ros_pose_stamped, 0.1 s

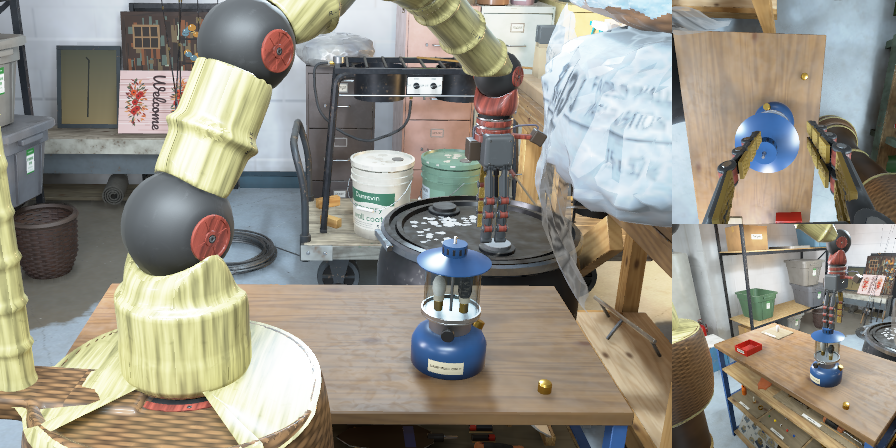R 583 -416 311, 0 -1 -100, -99 -17 0, 70. Camera -780 -264 810, 93 9 -35, 10 -100 1
pose: {position: {x: 0.5830, y: -0.4163, z: 0.3113}, orientation: {x: 0.766, y: -0.643, z: 0.004, w: 0.003}}
gripper: {position: 0.0696}

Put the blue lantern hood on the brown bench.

pose: {position: {x: 0.6050, y: -0.3754, z: 0.3225}, orientation: {x: 0.766, y: -0.643, z: 0.001, w: 0.001}}
